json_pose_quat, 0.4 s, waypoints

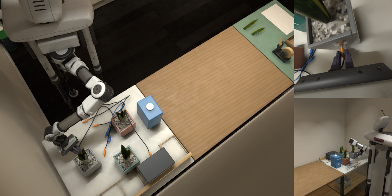R 721 -72 45, 40 43 -81, 40 -88 -27, 12. Base. Camera 1113 162 1465, -39 16 -91, 31 95 4
{"arm": {"position": [0.721, -0.072, 0.045], "rotation": [0.185, -0.938, -0.165, -0.243], "gripper": 0.012}, "base": [0.000, 0.000, 0.000]}

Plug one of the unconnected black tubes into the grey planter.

{"arm": {"position": [0.722, -0.069, 0.045], "rotation": [0.047, -0.937, -0.206, -0.277], "gripper": 0.000}}
